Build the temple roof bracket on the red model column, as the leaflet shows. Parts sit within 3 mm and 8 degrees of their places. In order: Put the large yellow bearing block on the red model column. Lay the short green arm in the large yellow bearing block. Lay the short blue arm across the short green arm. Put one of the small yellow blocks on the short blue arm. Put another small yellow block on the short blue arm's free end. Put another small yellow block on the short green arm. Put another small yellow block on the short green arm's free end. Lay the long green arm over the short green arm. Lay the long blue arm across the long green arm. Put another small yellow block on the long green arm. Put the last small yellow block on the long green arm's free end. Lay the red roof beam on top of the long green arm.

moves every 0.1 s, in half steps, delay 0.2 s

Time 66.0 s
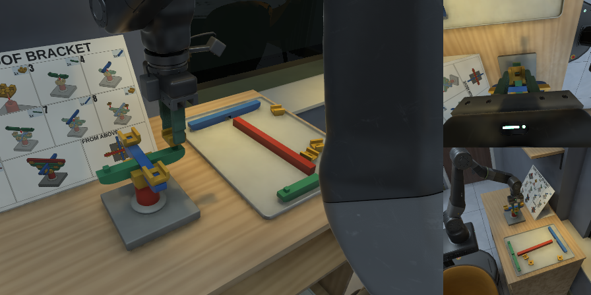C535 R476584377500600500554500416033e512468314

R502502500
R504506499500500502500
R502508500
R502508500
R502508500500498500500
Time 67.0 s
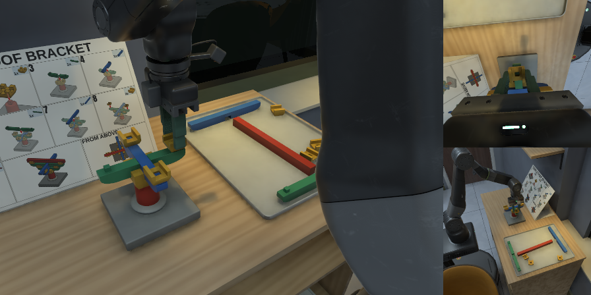C535 R476587378500600500556500417033e511469316

hold
R502500500500500500515
R502500500500500500510
hold
hold
hold
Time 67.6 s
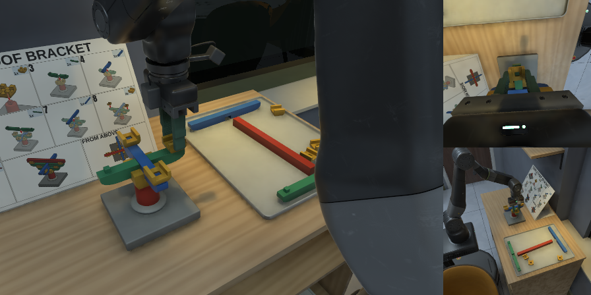C535 R476588378500600500556500417045e511469316

hold
R500494498
R502484498
R504474498
R508468501
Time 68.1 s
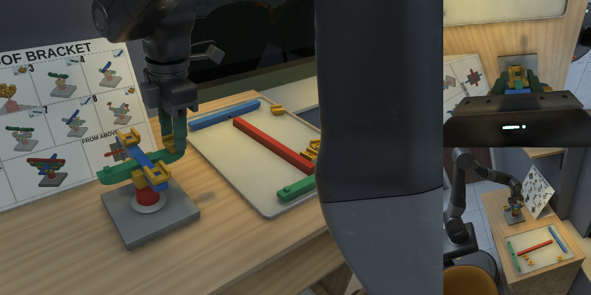C535 R476586378500600500556500417043e511468315

R521468509500502500503
R539476521500504500500
R561486534500506500500
R580494542500510500500
R590498545500510500500
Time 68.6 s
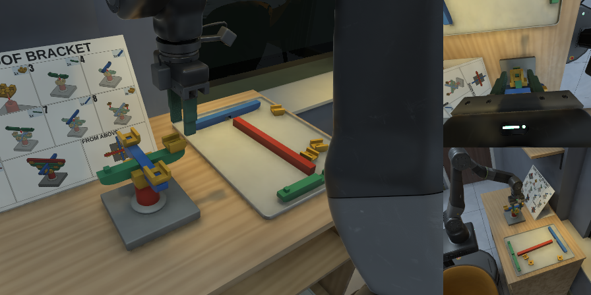C535 R484580382499600500554500416046e517467314

R595502548500510500500
R595508550500512500500
R593512550502512498500
R591516549502510498500
R589522545502510498500
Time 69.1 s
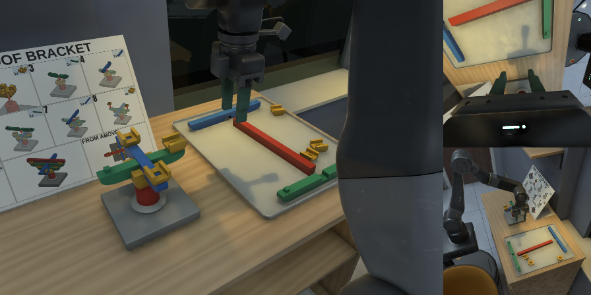C535 R509581396499600500545500410046e524468322

R588526543500512500500
R587528545500512500500
R587532545502512498500
R585536546502510498500
R582538544502510500500
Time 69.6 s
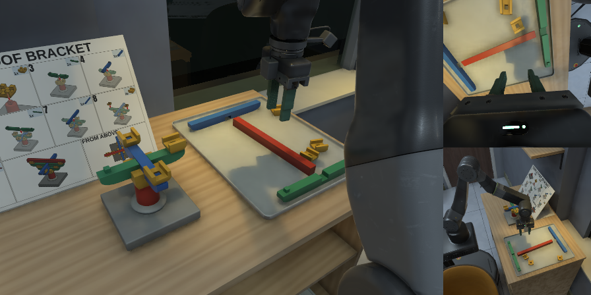C535 R533589408499600500535500406046e531473335

R580540544500512500500
R578544540500512498500
R573550537502510498500
R558552529
R537550521
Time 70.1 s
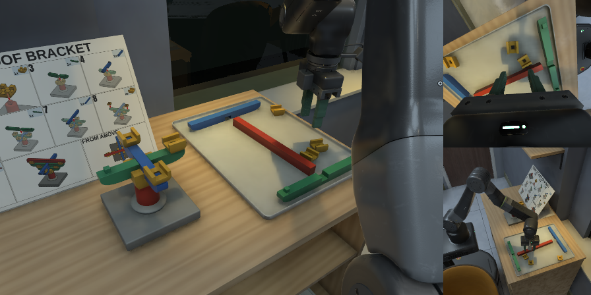C535 R555601420499600500525500403046e540483351

R520542512
R508528503
R502514498
R500504498
hold
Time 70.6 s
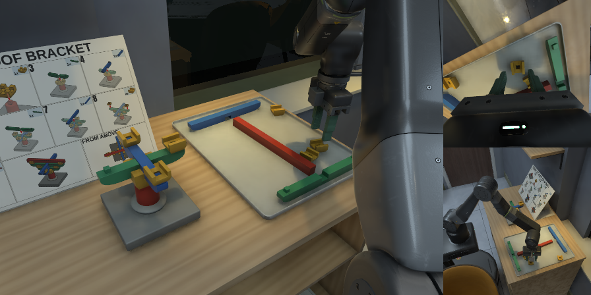C535 R561611424500600500525500403046e543489358

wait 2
R499506496
R501514496
R504526498
R502532498
R502528498
